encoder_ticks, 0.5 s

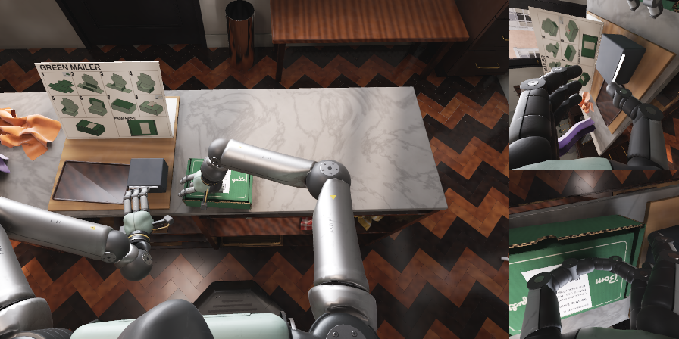R joints 74 13 -96 83 -62 -11 70, 524 55 926, 6 27 -96, 7 96 27, 0, tips 0 -8 128, 23 77 145, 0 4 130, -23 78 145. L joints 90 41 -140 139 -25 -102 156, 462 225 1044, 89 17 -43, -42 -8 -90, 34, tips 0 27 145, 23 -25 146, 0 -25 147, -23 -25 146. Torso joints 871. Base. Camera 156 -100 1940, 40 -2 -92, -4 -100 1
2887,2201,957,2988,1343,1918,2839,0,0,-8,128,23,77,145,0,4,130,-23,78,145,3068,2515,452,3626,1768,891,3821,34,0,27,145,23,-25,146,0,-25,147,-23,-25,146,871,0,0,2048

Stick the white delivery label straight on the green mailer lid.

2892,2193,957,2896,1352,1966,2768,0,0,6,118,23,78,145,0,-19,112,-23,78,145,3070,2516,453,3624,1768,895,3820,34,0,26,145,23,-25,146,0,-25,147,-23,-24,146,871,0,0,2048
